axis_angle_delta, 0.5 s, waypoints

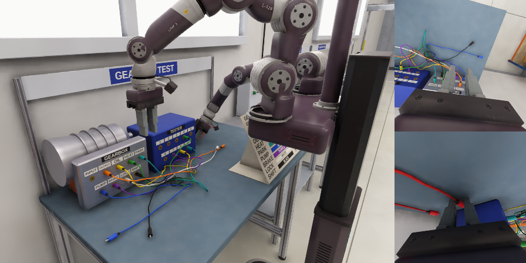R 610 -124 880, 23 56 -80, -93 38 0, 22. L 329 422 1176, 0 0 -100, -1 100 0, 25. Base. Camera -201 861 1431, 58 -73 -36, -79 -62 0

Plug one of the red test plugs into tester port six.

right position: -0.5 0.2 0.0; rotation: -0.50 0.30 0.81 2.5; gripper: 2.1
left position: 0.0 0.0 0.0
base: 0.0 0.0 0.0
